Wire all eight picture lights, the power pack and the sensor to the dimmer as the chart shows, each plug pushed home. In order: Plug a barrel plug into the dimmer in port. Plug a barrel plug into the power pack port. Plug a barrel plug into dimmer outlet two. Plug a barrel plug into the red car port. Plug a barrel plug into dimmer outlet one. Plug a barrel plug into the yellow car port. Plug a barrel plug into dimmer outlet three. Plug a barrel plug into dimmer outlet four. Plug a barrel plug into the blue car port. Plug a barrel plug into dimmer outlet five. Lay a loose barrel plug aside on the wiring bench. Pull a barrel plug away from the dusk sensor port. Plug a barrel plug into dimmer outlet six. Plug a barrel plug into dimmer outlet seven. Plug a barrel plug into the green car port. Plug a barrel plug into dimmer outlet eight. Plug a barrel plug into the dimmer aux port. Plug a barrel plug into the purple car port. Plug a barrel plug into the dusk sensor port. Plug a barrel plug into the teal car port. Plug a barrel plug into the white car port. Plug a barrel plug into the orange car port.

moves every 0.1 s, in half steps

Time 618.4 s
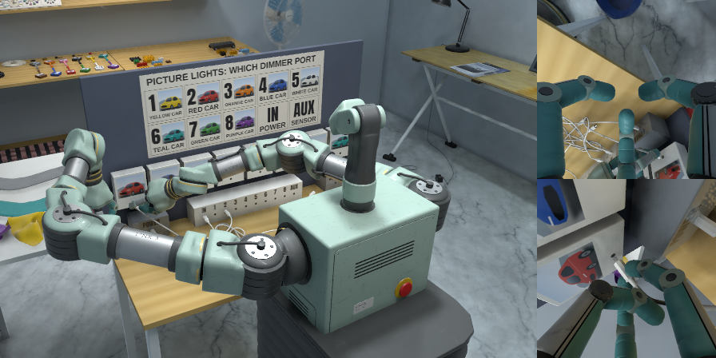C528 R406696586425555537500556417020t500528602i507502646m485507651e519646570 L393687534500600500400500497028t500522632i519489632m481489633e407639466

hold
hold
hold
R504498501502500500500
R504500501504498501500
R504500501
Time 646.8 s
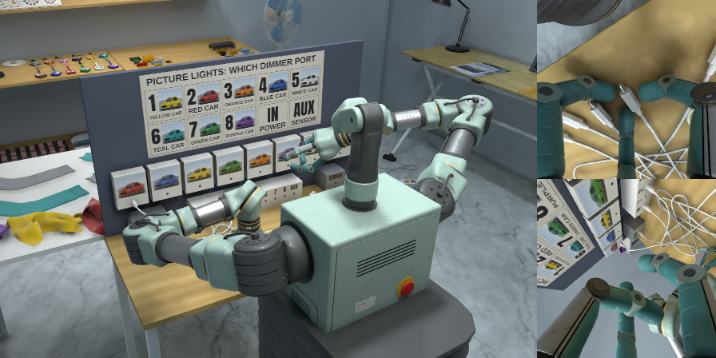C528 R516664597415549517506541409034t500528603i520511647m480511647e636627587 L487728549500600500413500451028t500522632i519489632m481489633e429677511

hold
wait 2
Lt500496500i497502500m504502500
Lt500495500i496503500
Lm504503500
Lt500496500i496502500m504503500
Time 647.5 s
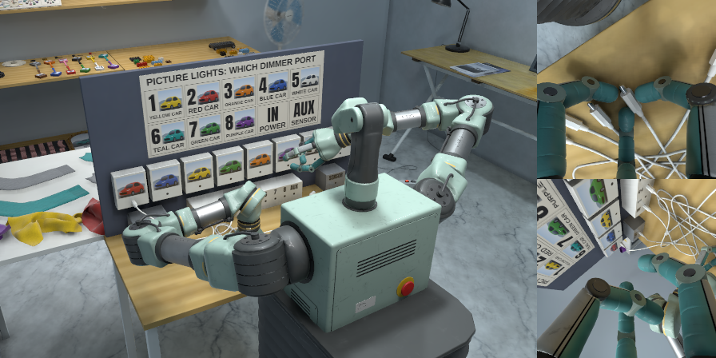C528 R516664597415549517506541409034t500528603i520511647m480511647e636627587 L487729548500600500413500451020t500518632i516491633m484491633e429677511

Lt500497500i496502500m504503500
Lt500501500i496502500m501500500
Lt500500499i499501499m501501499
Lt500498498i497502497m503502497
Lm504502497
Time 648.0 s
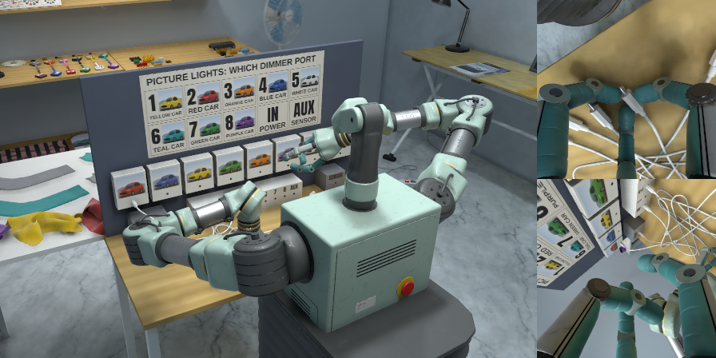C528 R516664597415549517506541409034t500528603i520511647m480511647e636627587 L487729548500600499413500451016t500517632i513493632m487492632e429677511

Li498501499m503502499
Lm501501500
hold
L500496498i499502499
L500490498
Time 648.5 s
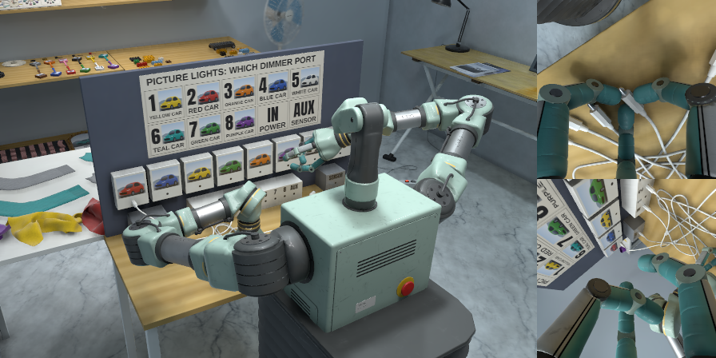C528 R516664597415549517506541409034t500528603i520511647m480511647e636627587 L487729548500600499413500451014t500517632i512492632m488493631e429677511

L499482498
L499478498
L499476498
L500474498
L500476498
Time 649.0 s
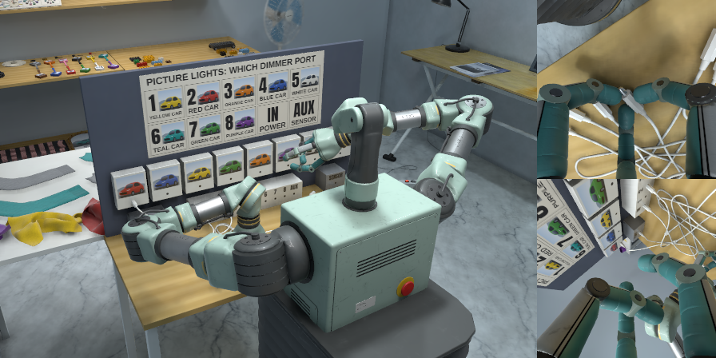C528 R516664597415549517506541409034t500528603i520511647m480511647e636627587 L487724548500600500413500451014t500517632i512493632m488493632e428675512

L500482498
hold
hold
L499498496t500497499i499503500m500502500
hold
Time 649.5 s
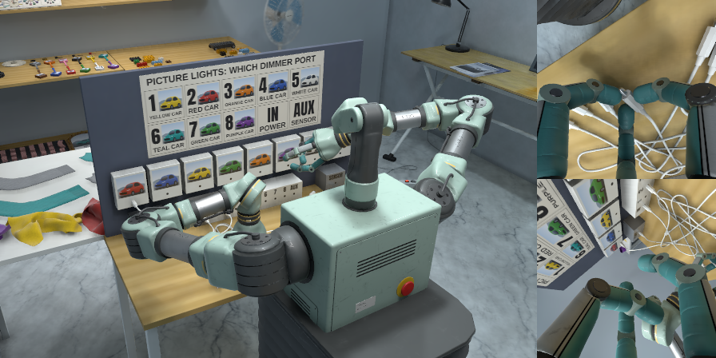C528 R516664597415549517506541409034t500528603i520511647m480511647e636627587 L487723548500600500413500451014t500517632i512493632m488493632e428673512

hold
hold
hold
hold
R495498495e492492500 L498482501502504500500
R491500494500498500500 L497462503502508500500
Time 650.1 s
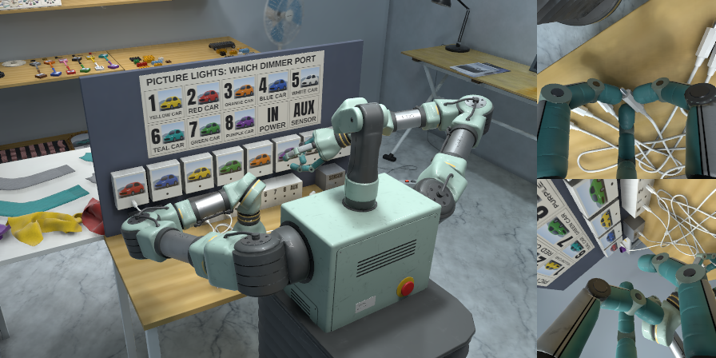C528 R516664597414549517506541409034t500528603i520511647m480511647e636627587 L487722548500600500412500452013t500517632i512493633m488493632e428673512

R488500491 L494440507500514500500
R486500491500496502500 L494428509500518500500
R484502488500496502500 L491426512500526500500
R484502490500496502500 L489432514500534500500
R484502490500496500500 L484440515500538502500
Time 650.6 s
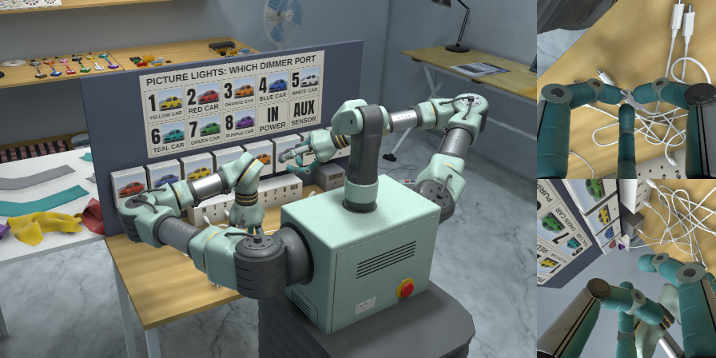C528 R513664596414549514507540409034t500528603i520511647m480511647e633626589 L486709551500600500407500464013t500516632i512494632m488493632e427661515

R484502490500496500500 L482448514499540504500
R484502490500496500500 L481454512499540504500
R484502490500496502500 L481458512499540504500
R484502490500496502500 L481462510501540506500t500496498i499502499m501502499
R484502490500496502500 L481464510501540506500
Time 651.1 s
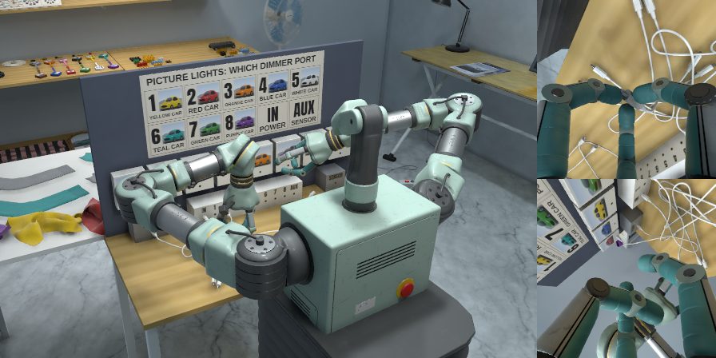C528 R509666594413548511510540409034t500528603i520511647m480511647e630627591 L481698555497600499400497498013t500516632i512494632m488493632e427649515

R484502490500496500500 L482468508503540507500
R484502490500496500500 L482472508503540507500m501503498
R484504490500496500500 L482474506502540509500
R484502488500496502500 L482474508502540509500
R484502488500496502500 L482476506502540509500t500497498i499503498
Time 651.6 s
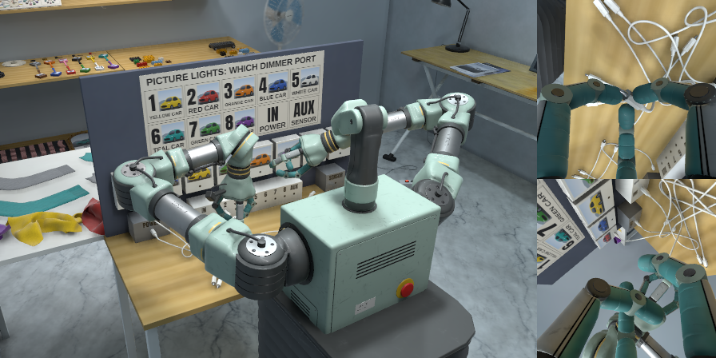C528 R505667592413548508513540409034t500528603i520511647m480511647e626627592 L477692557491600503405491529013t500516632i512494632m488493632e427640513

R484502490500496502500e479496510 L482478506504540507500
R484502490500496500500 L482480506504540507500
R484502490500496500500 L482480506504540507500m502503498
R484504490500496500500 L484482507504540507500
R484504490500494502500 L486484507506540508500t500496498
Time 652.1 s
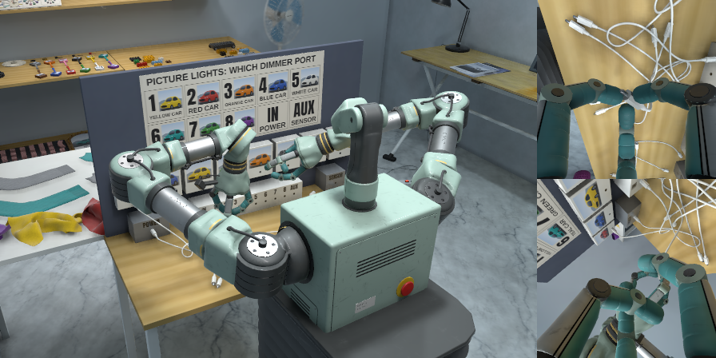C528 R502668591412547505516539409034t500528603i520511647m480511647e622627594 L473688559487599509420484557013t500516632i512494632m488493632e426633510

R484502490 L488484509508540508500
R484502490500496502500 L488486509508540508500
R484502490500496500500 L488488509507540506500
R484504490500496500500 L488490509507540506500
R484502490500496500500 L489492512509540506500
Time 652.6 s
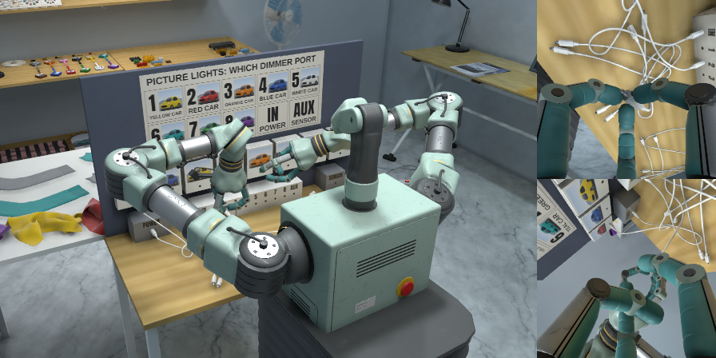C528 R498669589412547502519539410034t500528603i520511647m480511647e619627596 L470685562486597518442477578013t500516632i512494631m488493632e424631507

R484502490500496502500 L491494514511538507500
R484502490500496502500 L491494514511538505500
R484504488500496502500 L492494515511538505500
R484502488498496500500 L492494515512540503500i500502500m502504498
R484502490498496500500 L492494515514540503500
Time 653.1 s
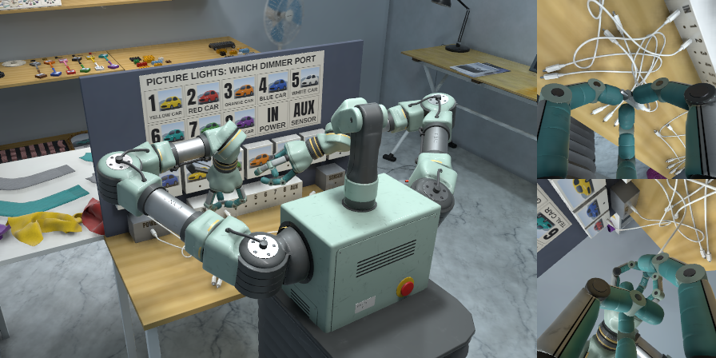C528 R495670587411546499521539410034t500528603i520511647m480511647e615629597 L468684567489595530470468590013t500516632i512494632m488493632e421631503

R484502490500496500500 L492494515514538503500
R486504491500496502500 L492494515516538504500
R486502491500496502500 L494496517516538502500
R486502491500496502500e479496503 L494496517516538500500
R484502490500496500500 L494496517516538500500
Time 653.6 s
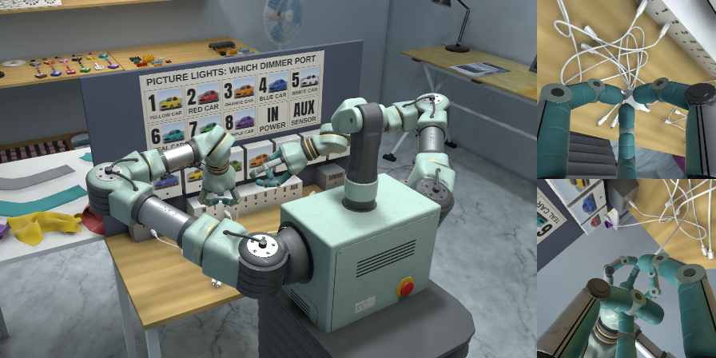C528 R491671586411545495524538411034t500528603i520511647m480511647e612629598 L467684571499590543498457590013t500516632i512494632m488493632e417635497

R484502490500496500500 L494496517517538498500
R484502490500496500500 L494496517517536498500
R486504491500496502500 L494496517517536496500
R487504493500496502500 L495496519517536496500
R491502494 L495496519518536494500
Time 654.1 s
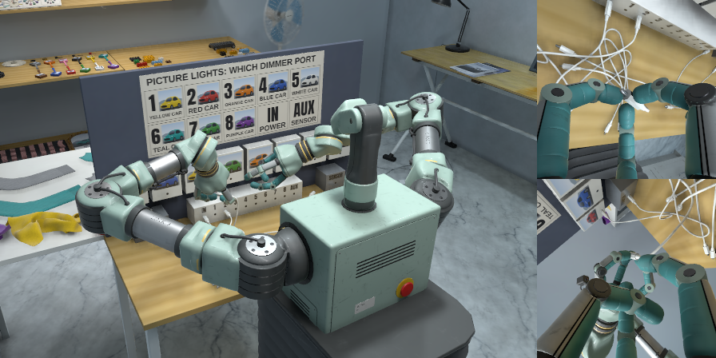C528 R487672584411545492527538411034t500528603i520511647m480511647e608629599 L466683576514584552522446581013t500516632i512494632m488493632e413642491

L497498520518536492500
L497496522518536492500
R499498496 L499498522518538492500
L499498522517536490500
L497500520514532491500
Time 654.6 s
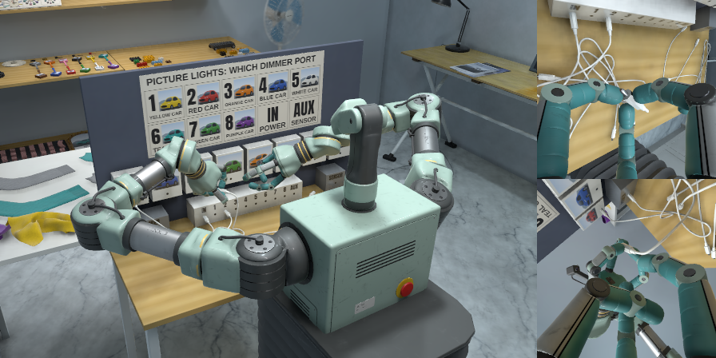C528 R487672584411544492527538411034t500528603i520511647m480511647e607630599 L466683581535575556540434564013t500516632i512494632m488493632e411650488

L498498518512524493500
L502496511507514496500
L503496503505506497500
hold
hold
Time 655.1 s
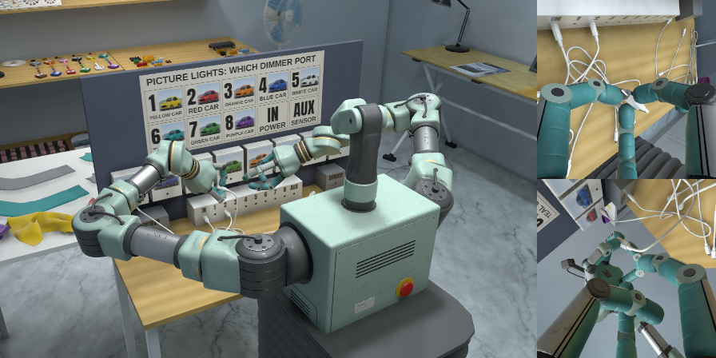C528 R487672584411544492527538411034t500528603i520511647m480511647e607630599 L466683584544571556544429555013t500516632i512494632m488493632e411654488

L500498498
hold
hold
L502498499498500500500
hold
